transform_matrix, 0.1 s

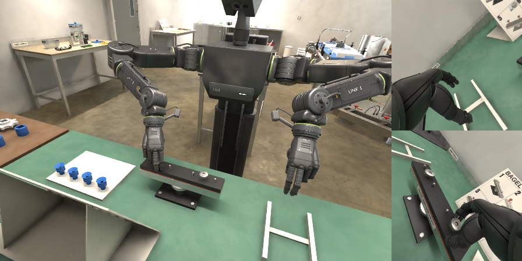R 533 -126 104, 0 0 -100, 88 48 1, 40, tips 13 13 105, 20 65 105, 5 66 105, -9 34 55, -18 33 50. L 533 253 169, 0 0 -100, -100 -4 0, 66, tips 12 0 105, 20 -78 106, 5 -79 105, -8 -34 55, -18 -33 50. Base. Camera 1001 158 537, -82 -29 -50, -36 93 5
right matrix: -0.478 0.878 0.004 0.533 0.878 0.478 0.003 -0.126 0.001 0.005 -1.000 0.104; gripper: 0.040; thumb: 0.013 0.013 0.105; index: 0.020 0.065 0.105; middle: 0.005 0.066 0.105; ring: -0.009 0.034 0.055; little: -0.018 0.033 0.050
left matrix: 0.038 -0.999 0.003 0.533 -0.999 -0.038 0.000 0.253 0.000 -0.003 -1.000 0.169; gripper: 0.066; thumb: 0.012 0.000 0.105; index: 0.020 -0.078 0.106; middle: 0.005 -0.079 0.105; ring: -0.008 -0.034 0.055; little: -0.018 -0.033 0.050
base: 0.000 0.000 0.000

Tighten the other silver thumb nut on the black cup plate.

right matrix: -0.477 0.879 0.002 0.535 0.879 0.477 0.003 -0.123 0.002 0.003 -1.000 0.105; middle: 0.005 0.065 0.105
left matrix: 0.038 -0.999 0.003 0.534 -0.999 -0.038 0.001 0.253 -0.001 -0.003 -1.000 0.169; little: -0.018 -0.033 0.049
